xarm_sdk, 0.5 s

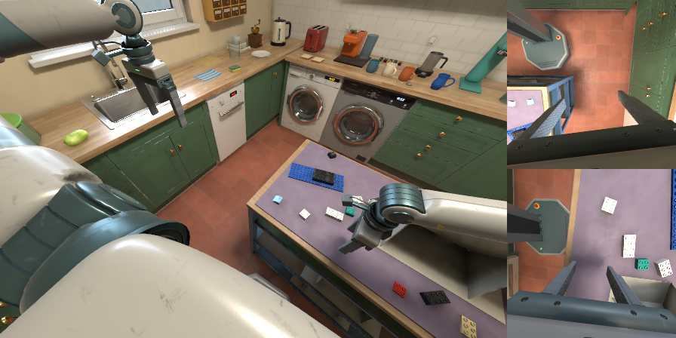R 434 -143 943, 0 1 -100, 99 -13 0, 74. L 400 543 1204, 0 0 -100, 0 100 0, 128. Base. Camera 120 41 1534, 54 32 -78, 51 -86 0
right.set_servo_cartesian([433.8, -143.0, 942.6, 180.0, -0.3, 82.5])
right.set_gripper_position(494)
left.set_servo_cartesian([399.8, 542.7, 1204.5, -179.8, -0.1, -179.9])
left.set_gripper_position(850)
base.move(0.0, 0.0, 0.0)

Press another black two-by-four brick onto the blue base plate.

right.set_servo_cartesian([407.6, -271.5, 937.9, 180.2, -0.2, 76.5])
left.set_servo_cartesian([399.8, 543.3, 1204.1, -180.0, -0.1, -179.9])
base.move(0.0, 0.1, 0.0)
